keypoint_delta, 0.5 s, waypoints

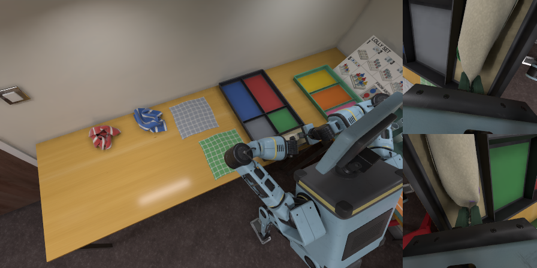R 639 1102 580, -17 91 38, -37 -42 83, 6. L 438 1102 491, -17 91 38, 38 42 -83, 5. Base. Camera 1943, 4 89 46, 100 -4 0

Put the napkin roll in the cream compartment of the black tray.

R496494506519516459495499511 L498494506519515457494496513
